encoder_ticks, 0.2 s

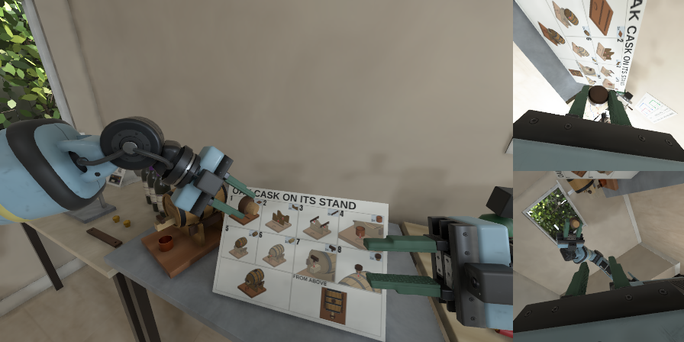R joints -32 98 67 132 -13 30 40, 401 -160 296, 20 97 -15, -37 -6 -93, 37. L joints 133 38 -81 102 -74 55 105, 537 27 308, 28 -70 -65, 48 -48 73, 35. Torso joints 390. Base. Camera 213 0 494, 94 0 -34, 0 -100 0
1688,3168,2813,3552,1895,2392,2505,37,3561,2482,1125,3213,1210,2678,3239,35,390,0,0,2048

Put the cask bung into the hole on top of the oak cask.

1690,3140,2806,3553,1888,2417,2500,37,3551,2492,1119,3163,1144,2683,3074,25,390,0,0,2048
